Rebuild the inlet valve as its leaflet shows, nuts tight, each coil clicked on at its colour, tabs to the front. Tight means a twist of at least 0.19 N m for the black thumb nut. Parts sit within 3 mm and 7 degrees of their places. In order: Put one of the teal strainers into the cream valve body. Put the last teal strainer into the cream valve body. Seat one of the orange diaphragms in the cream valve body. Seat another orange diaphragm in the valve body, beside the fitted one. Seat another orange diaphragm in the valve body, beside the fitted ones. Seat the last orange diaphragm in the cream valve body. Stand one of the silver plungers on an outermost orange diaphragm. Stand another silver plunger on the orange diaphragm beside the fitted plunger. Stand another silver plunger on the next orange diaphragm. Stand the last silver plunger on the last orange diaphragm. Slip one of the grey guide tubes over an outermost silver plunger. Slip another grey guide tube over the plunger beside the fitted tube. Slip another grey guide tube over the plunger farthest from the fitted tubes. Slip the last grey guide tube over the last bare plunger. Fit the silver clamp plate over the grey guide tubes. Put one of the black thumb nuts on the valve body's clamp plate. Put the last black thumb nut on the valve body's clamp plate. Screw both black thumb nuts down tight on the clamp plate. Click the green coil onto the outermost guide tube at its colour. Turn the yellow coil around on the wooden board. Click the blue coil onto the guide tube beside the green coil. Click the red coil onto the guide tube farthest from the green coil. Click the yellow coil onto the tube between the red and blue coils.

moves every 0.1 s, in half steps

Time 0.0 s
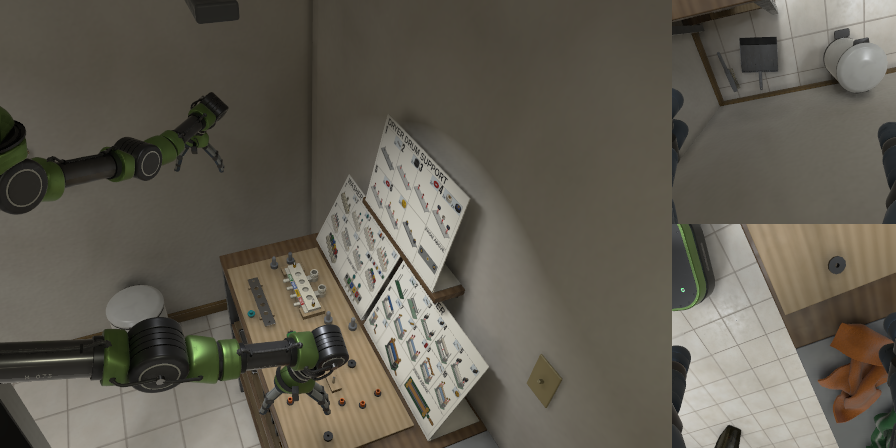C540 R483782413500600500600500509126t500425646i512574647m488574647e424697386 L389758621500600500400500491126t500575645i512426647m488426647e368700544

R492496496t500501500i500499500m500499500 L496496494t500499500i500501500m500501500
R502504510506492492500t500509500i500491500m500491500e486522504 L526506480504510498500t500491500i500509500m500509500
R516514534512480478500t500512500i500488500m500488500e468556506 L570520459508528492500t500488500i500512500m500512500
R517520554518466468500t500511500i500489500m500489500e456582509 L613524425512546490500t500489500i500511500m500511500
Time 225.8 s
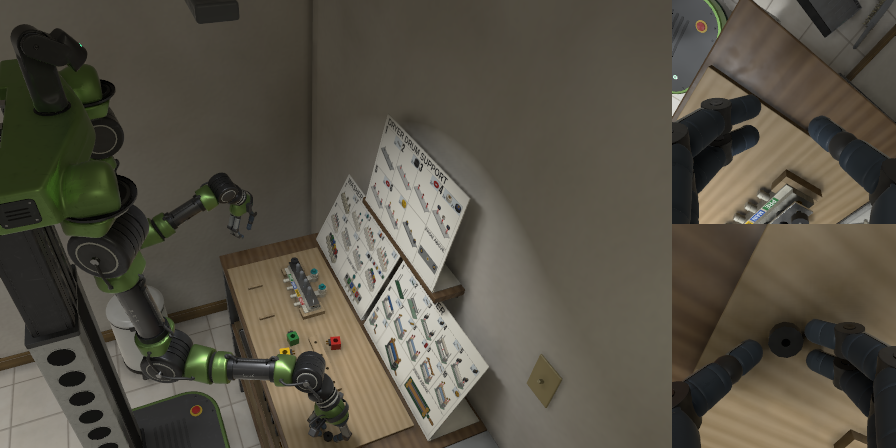C540 R504828421497600502414496551027t500477645i512522647m488522647e404768437 L428804594500600500559500581039t500529645i512473647m488473647e345769537

R500520500t500505500i500495500m500495500 L591498447500528500500t500525500i500475500m500475500
R498516500t500505500i500495500m500495500 L603498441500532500500t500523500i500476500m500476500
R498510500t500505500i500495500m500495500 L607500437500534498500
Rt500499500i500499500m500498500 L607504437498534498500
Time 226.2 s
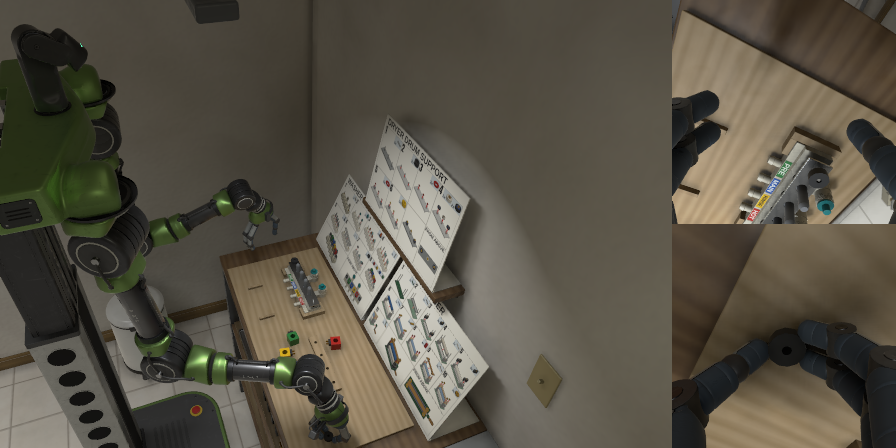C540 R504830421498600502414497551019t500481646i512518647m488517647e404768437 L447804583499600500573500568089t500554646i512448647m488447647e354769542

Rt500503499i500497499m500497499 L601510439498534498500
Rt500508497i500494498m500495498 L595516443498532498500m500499500
Rt500511496i500492497m500493497 L577530451500526498500
R498498500 L558540463500520498500
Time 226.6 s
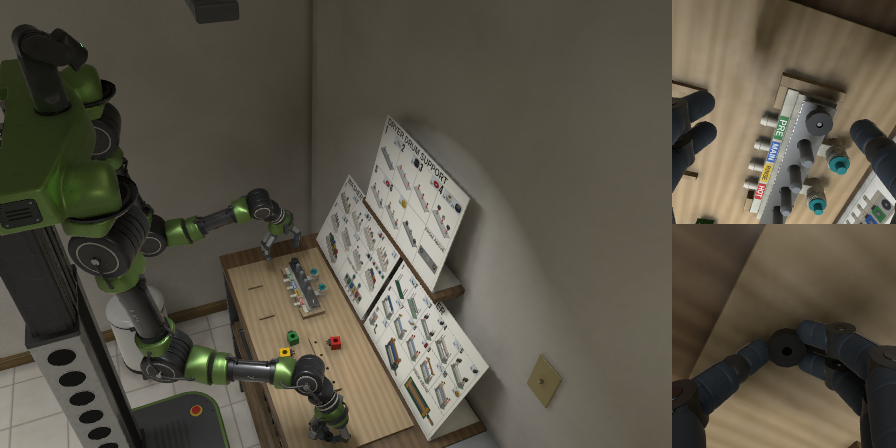C540 R504831421497600502414497551017t500483645i512517646m488516646e404768437 L463808574499600500584500554092t500555645i512446647m488446647e365768544

R496486500i500492497m500493497 L534542478
R496472504t500510497m500493498 L516536490
R494450524500498500500 L502522498
R491434550500494500500
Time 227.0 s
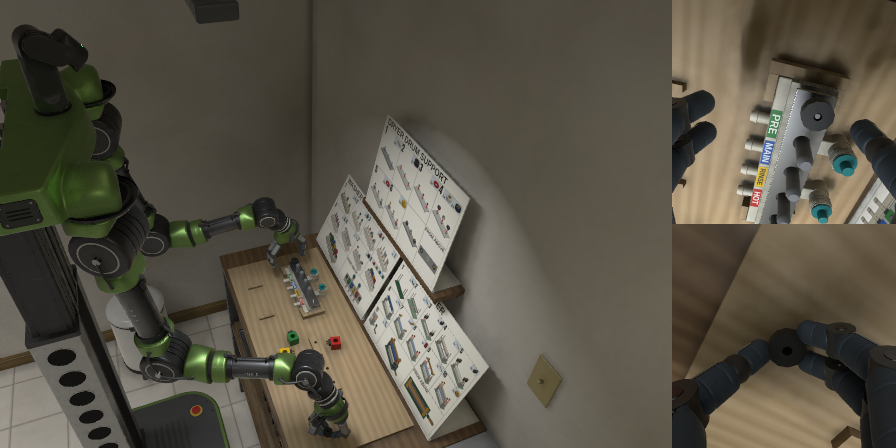C540 R503825424497600502414497550017t500483645i512517646m488516646e404768437 L466814572500600500586500551092t500555645i512446647m488446647e367767544

R487430582500490500500
R485438604500488500500
R485450620500486500500
R485462626500486502500
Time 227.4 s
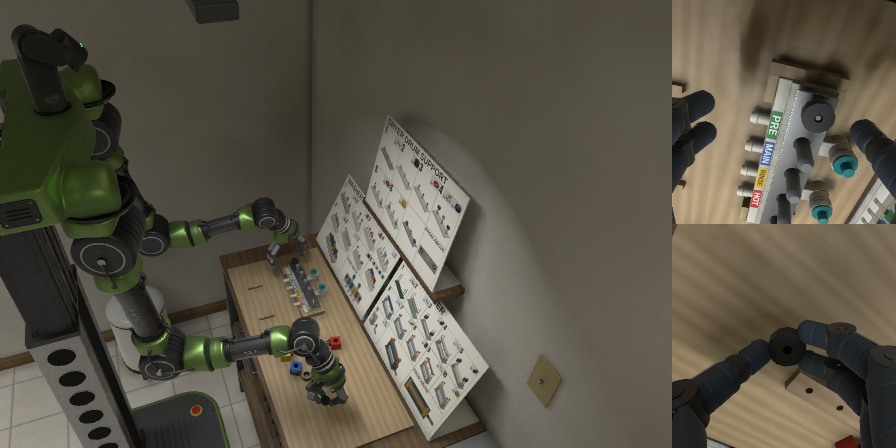C540 R502816439498600501411498545016t500483645i512517646m488516646e401769439 L466814572500600500586500551092t500555645i512446647m488446647e367767544

R485472626502486502500
R485478628502486502500
R482482630502486500500 L498498500
R482484632502484500500
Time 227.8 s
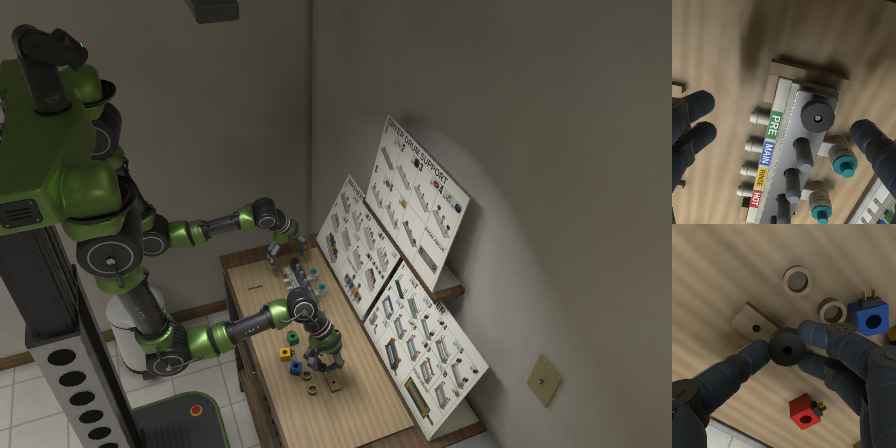C540 R499811465497600501407497536016t500483645i512517646m488516646e403768442 L466814572500600500586500551092t500555645i512446647m488446647e367767544

R482486632502484500500
R482488634502484500500
R482488632500486500500
R480488630500486500500
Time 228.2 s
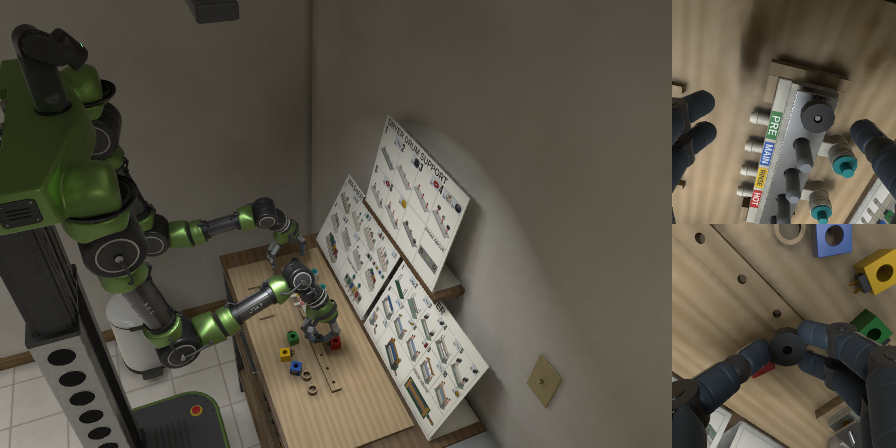C540 R496809485497600500404497528016t500483645i512517646m488516646e407768447 L466814572500600500586500551092t500555645i512446647m488446647e367767544

R482490630502486500500
R484492632502484502500
R484492632502484502500
R485492628502484500500
